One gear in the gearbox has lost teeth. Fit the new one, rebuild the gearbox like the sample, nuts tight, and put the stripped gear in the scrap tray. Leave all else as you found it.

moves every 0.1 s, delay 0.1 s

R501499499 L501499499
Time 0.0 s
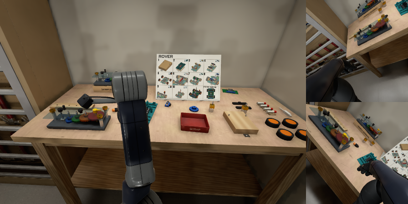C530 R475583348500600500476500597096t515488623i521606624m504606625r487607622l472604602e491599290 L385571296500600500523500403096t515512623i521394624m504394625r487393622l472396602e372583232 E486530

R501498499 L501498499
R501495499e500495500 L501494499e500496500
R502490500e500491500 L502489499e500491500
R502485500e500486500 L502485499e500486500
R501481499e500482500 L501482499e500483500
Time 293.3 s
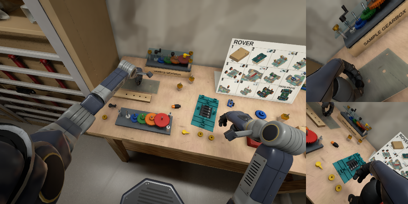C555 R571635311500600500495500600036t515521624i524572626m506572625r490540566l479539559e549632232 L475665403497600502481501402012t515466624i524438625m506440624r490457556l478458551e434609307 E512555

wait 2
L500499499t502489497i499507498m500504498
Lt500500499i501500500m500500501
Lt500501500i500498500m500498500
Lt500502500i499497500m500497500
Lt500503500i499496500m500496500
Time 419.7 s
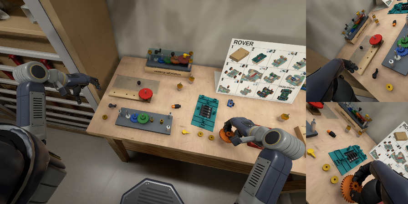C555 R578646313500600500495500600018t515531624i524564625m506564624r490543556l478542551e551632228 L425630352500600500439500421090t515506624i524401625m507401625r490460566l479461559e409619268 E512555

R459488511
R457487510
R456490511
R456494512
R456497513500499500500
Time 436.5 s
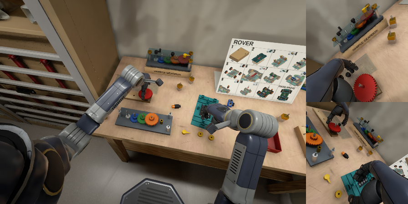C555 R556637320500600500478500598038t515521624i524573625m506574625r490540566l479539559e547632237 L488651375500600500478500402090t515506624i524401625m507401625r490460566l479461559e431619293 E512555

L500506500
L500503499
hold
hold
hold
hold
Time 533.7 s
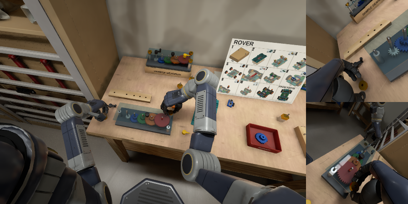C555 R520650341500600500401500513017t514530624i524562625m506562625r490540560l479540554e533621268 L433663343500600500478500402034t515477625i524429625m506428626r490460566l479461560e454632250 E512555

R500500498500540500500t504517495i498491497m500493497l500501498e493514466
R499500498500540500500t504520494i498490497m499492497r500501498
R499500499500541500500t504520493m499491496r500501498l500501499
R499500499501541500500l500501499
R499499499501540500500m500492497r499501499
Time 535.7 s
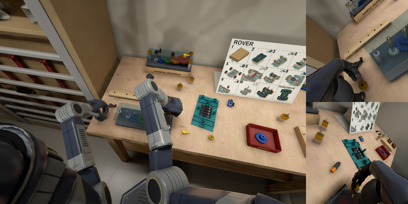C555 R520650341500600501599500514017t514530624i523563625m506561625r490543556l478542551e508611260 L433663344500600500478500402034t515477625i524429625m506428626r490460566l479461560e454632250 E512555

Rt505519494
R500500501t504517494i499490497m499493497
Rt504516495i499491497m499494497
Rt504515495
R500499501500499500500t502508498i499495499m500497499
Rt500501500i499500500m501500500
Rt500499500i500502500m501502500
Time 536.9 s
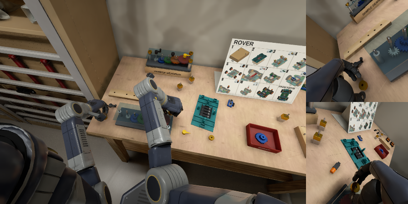C555 R520650341500600500599499514030t515524624i523569625m506568625r490542557l478541552e508611260 L433663344500600500478500402034t515477625i524429625m506428626r490460566l479461560e454632250 E512555

Rr501497504l501498504
Rr500498504l501499505
R501500498500494500500r500498504
R501500498500484500500r500500502
R500500499500471500500r500500502l500500502
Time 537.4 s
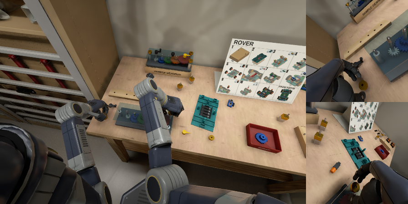C555 R520650341500600500598500521034t515522624i523571625m506572625r490540564l479539558e509613257 L433663343500600500478500402034t515477625i524429625m506428626r490460566l479461560e454632250 E512555

R500500499500459500500
R501500499500452500500r500500502
R501499499500449500500e531523475
R501499499500449501500
R501499499500449501500
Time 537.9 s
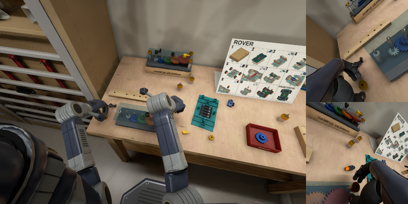C555 R520650342501600500549500587034t515522624i523571625m506572625r490540566l479539560e524626245 L433663344500600500478500402034t515477625i524429625m506428626r490460566l479461560e454632250 E512555

R501500499500449500500
R501500499500450500500
R501499499500450501500
R501500499500449501500e500495524
R501500499500449501500
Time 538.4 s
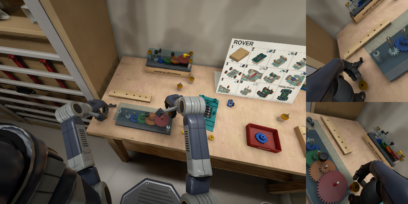C555 R520650341502600500455501589034t515522624i523571625m506572625r490540566l479539560e532628250 L433663344500600500478500402034t515477625i524429625m506428626r490460566l479461560e454632250 E512555

R501499500500449501500
R501499500500449501500
R501499500499449501500e503479546
R501499499500455500500
R501499499500466500500
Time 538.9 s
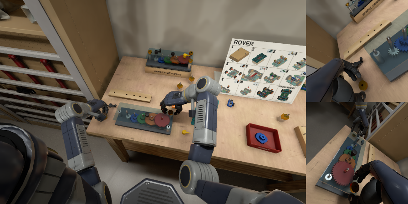C555 R519650341500600500401500513034t515522624i523571625m506572625r490540566l479539560e533619272 L433663344500600500478500402034t515477625i524429625m506428626r490460566l479461560e454632250 E512555

R501499499500479500500
R501499499500491500500
hold
hold
hold
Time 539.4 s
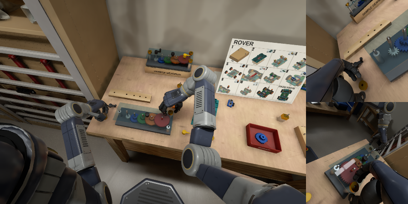C555 R520650341500600500401500486034t515522624i523571625m506572625r490540566l479539560e535616276 L433663343500600500478500402034t515477625i524429625m506428626r490460566l479461560e454632250 E512555

Rt500505500i500495500m500492500
Rm500491500
Ri500495500m500495500
Rt500504500i500495500m500497500
Rt500504500m500498500
Rt500504500
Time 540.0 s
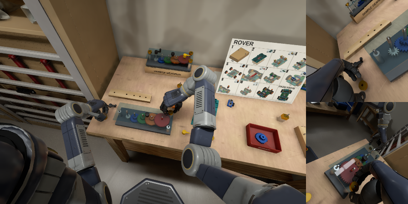C555 R520650341500600500401500486021t515528624i523564626m506564625r490540566l479539560e535616276 L433663343500600500478500402034t515477625i524429625m506428626r490460566l479461560e454632250 E512555

R500499499500504500500t501511497i499494498m500496498r500501499l500500499
R500500498500511500500t502523492i498488496m500490496r500500497l500500497
R500500498500519500500t503531487i498484494m499486493l501500497
R500499498500527500500t505530487r500500497
R500499498500532500500t506531487i498483494m499485494r500500497l501501498e492513474
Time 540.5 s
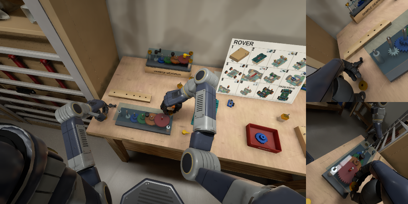C555 R520650341500600500400500509016t514531624i524563625m506561624r490540563l479539557e533620270 L433663343500600500478500402034t515477625i524429625m506428626r490460566l479461560e454632250 E512555

R499499498501534500500m500486494r500500497l500500498
R499499498501530500500t506528489i497484495m500487495r500500497l500500498
R499500498500523501500t505523492i497488496m500490496r500500497l500500498
R499500499500514501500t505516495i498491497m500493497l500501498
R499500499500506500500t505512497i499493498m500495498r500501497l500501498
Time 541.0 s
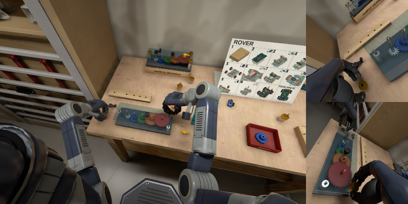C555 R520650341500600500418500558016t514531624i523562625m506561625r490540559l479540554e532625258 L433663344500600500478500402034t515477625i524429625m506428626r490460566l479461560e454632250 E512555

Rt504509498i499495499m500497499l500501498
Rt503507498m500498499
Rt503506499i499497499m500499500r499502500
R500500498500504500500t503505499l500500501
R500500498500511500500t503510497i500495498m500498499r500501501
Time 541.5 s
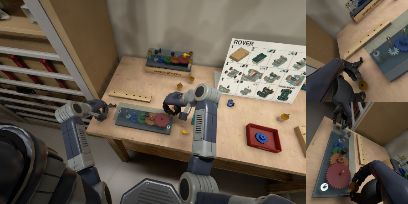C555 R520650342500600500421500561018t515529625i523563626m506561625r490542557l478541552e532625257 L433663344500600500478500402034t515477625i524429625m506428626r490460566l479461560e454632250 E512555

R499500498500519500500t504514496i499493498m500495498
R499500498500527500500t504517495i499492497m500494497r500500499l500500499
R499500498500532500500t505523492i498488496m499491496e499505478
R499500498500534500500t505526490i498486495m499489495l500501499
R499500498500530500500t505528489i498485495m499489495r500501499
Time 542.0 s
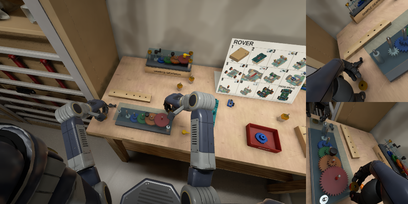C555 R520650341500600500457500590016t515530624i524562625m506561624r490542557l478541552e532628247 L433663344500600500478500402034t515477625i524429625m506428626r490460566l479461560e454632250 E512555

R499499499501523500500t506529488i497484494m500488495
R499499499501515500500t506528489
Rt506526490i497486495m500490496
Rt505522492i499487496m500491496
Rt504519494i499489497m500494498l500500499
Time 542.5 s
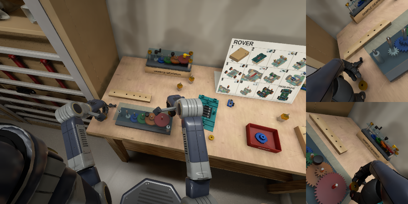C555 R520650341500600501486499599016t515531624i523563625m506560625r490543556l478542551e532629244 L433663344500600500478500402034t515477625i524429625m506428626r490460566l479461560e454632250 E512555

R498499499500500500500t503516495i499491497m500495498
Rt503513497i498492498m500496499
Rt503509498i499494498m500498499
R498500499500504500500t503509498
R498500500500511500500t503508498
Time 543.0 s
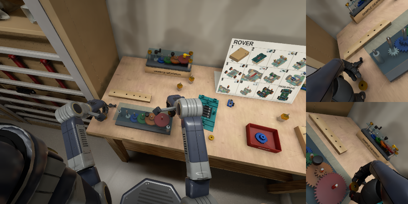C555 R520650341500600501489499599018t515529624i524563625m506561625r490543556l478542550e532629244 L433663344500600500478500402034t515477625i524429625m506428626r490460566l479461560e454632250 E512555

R498500500500519500500t503510497m500497499
R498500499500527500500t503516495i499491497m500495498l501500501
R498500499500532500500t504522493i498489497m499492497e481493501
R499500499500534500500t505526491i498486496m499490496
R499500499500530500500t505527490i497486495
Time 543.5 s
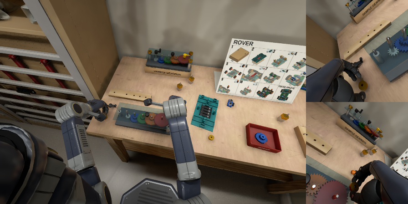C555 R520650341500600500539500592016t515530624i524562626m506560625r490543556l478542551e525626244 L433663344500600500478500402034t515477625i524429625m506428626r490460566l479461560e454632250 E512555

R499500500500523500500t505525491
R499500500500515500500t505521493i498489496m500493497
Rt505518494i499490497m500495498
Rt502513496i500493498m500496498l500500499
Rt501508498i500496499m501498500
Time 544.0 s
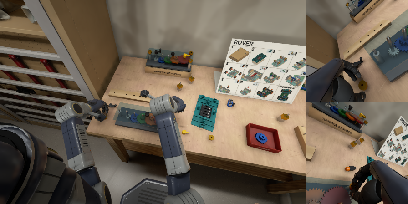C555 R520651341500600500560500580011t515533623i524560625m506558624r490543556l478542551e520624246 L433663344500600500478500402034t515477625i524429625m506428626r490460566l479461560e454632250 E512555

R499499500t501505499i500497499m501499500
R499499500500504500500t501503500i500498500m500500501r500500501l500499501
R499499500500511500500t501502500m500501500r500499502l500499502
R499500500500519500500i499500500m500502500r500499503l501499503
R500500500500528500500i500499500m500499500r500498503l501499503
R500500500500533500500t502502500m500499500r500499503l500499503
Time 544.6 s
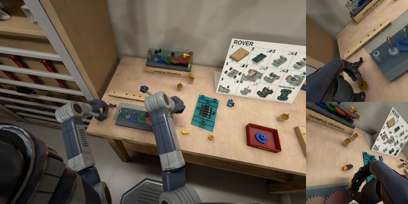C555 R520651341500600500580500560013t513532624i524561625m506560625r490542559l479541553e515620250 L433663344500600500478500402034t515477625i524429625m506428626r490460566l479461560e454632250 E512555

R500499500500534500500t503501500r500499503
R501499500500530500500l500500502
R501499499500523500500i499500500r500500502l500500502e487483517
R501499498500515500500t500502500i499499500
Rr500500501
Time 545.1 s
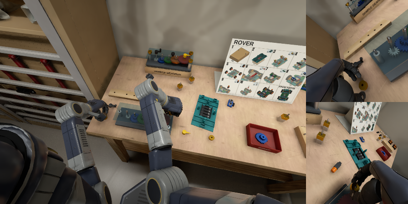C555 R520650341500600500599500515013t515532624i524560626m506560625r490541563l479540557e507611260 L433663344500600500478500402034t515477625i524429625m506428626r490460566l479461560e454632250 E512555

Rm500499500
Rr500499501
Rl500499501
R501500499r500500501
Rt500501500
Ri500499500l500501500
Rt500499500i500502500m500501500l500501499
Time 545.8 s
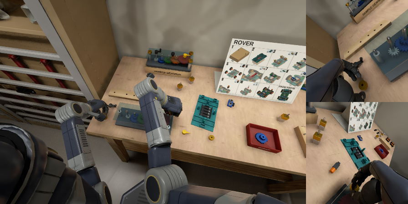C555 R520650341500600500599500514013t515532625i524560626m506560625r490541564l479539558e507611260 L433663344500600500478500402034t515477625i524429625m506428626r490460566l479461560e454632250 E512555

Rt500498500i500503500m500503500
Rt500497500i500505500m500504500
Rt500493500i500508500m500508500l500500501
Rt500492500i500508500m500509500r500500501l500499502
hold
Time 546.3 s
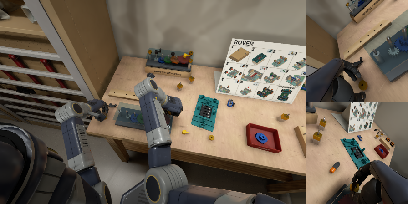C555 R520650341500600500599500514025t514527625i524567626m506566625r490541564l478540558e507611260 L433663344500600500478500402034t515477625i524429625m506428626r490460566l479461560e454632250 E512555

Rt501494500r500500501
Rt501496499r500500501
hold
Rt500500499
R501499499500498500500t500502500l501500501
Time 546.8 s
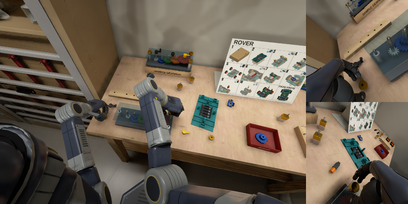C555 R520650341500600500599500514036t515520624i524571626m506571625r490541566l478539559e507611260 L433663344500600500478500402034t515477625i524429625m506428626r490460566l479461560e454632250 E512555

R501499499500489500500
R500500499500478500500
R500500498500465500500
R501500498500454500500
R501500499501450500500
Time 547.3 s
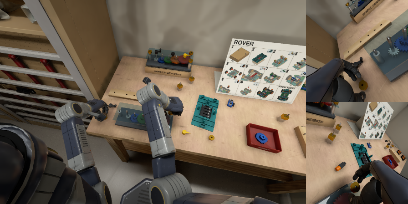C555 R520651341500600499584500554034t516522624i524571626m506571625r490541566l479539560e515620250 L434663344500600500478500402034t515477625i524429625m506428626r490460566l479461560e454632250 E512555

R501500499500450501500t499500501e531520479
R501500499500449500500
R501500499501449500500
R501501499500449501500
R501501499500449501500t499500500
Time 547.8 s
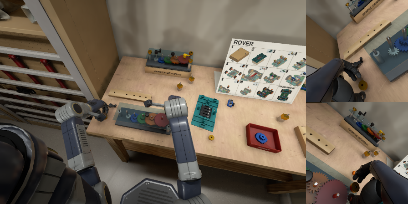C555 R520650341501600500502500600034t515523625i524571626m506571625r490541566l479539560e531628244 L433663344500600500478500402034t515477625i524429625m506428626r490460566l479461560e454632250 E512555

R502501499500450500500
R501501499500450500500e496493529
R499501499499449501500i500498499
R500501499499448501500
R501501499499448501500
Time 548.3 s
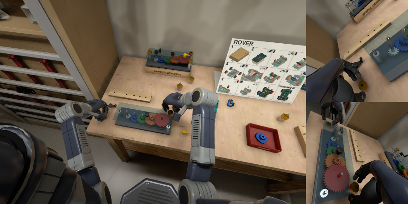C555 R519650341501600500418500558033t515523625i523571625m506571625r490541566l479539560e531624261 L433663344500600500478500402034t515477625i524429625m506428626r490460566l479461560e454632250 E512555

R501500499500451500500
R502500499500460500500
R502500499500472500500m501501500e503485524
R501499498500485500500i501501500
hold
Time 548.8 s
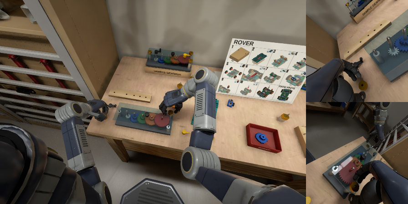C555 R520650341500600500401500487033t515523625i523571625m506571625r490541566l479539560e534616276 L433663343500600500478500402034t515477625i524429625m506428626r490460566l479461560e454632250 E512555

hold
hold
Rt500507499i499493500m499495500
Ri499491500
Ri500496500m500495500
Rt500504500i500496500m500495500
